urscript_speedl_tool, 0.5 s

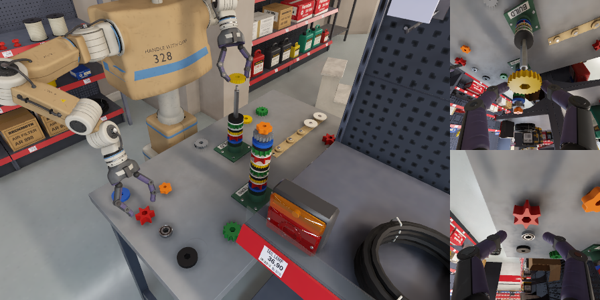R -248 688 555, 37 87 -34, 68 0 73, 60, tips 0 -39 146, 0 38 147. L 44 431 897, 19 87 -45, 92 1 40, 51, tips 0 34 146, 0 -34 146. Base. Camera 754, 0 65 76, 100 -1 0

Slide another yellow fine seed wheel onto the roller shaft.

speedl(in_tool([0.000, 0.000, -0.001, 0.00, 0.00, 0.00]), a=5) # right
rq_move(133) # right
set_thumb([0.000, 0.000, 0.000]) # right
set_index([0.000, 0.000, 0.000]) # right
speedl(in_tool([0.003, -0.002, 0.015, 0.00, 0.00, 0.00]), a=5) # left
rq_move(181) # left
set_thumb([0.000, 0.000, 0.000]) # left
set_index([0.000, 0.000, 0.000]) # left
set_base([0.000, 0.000, 0.000])
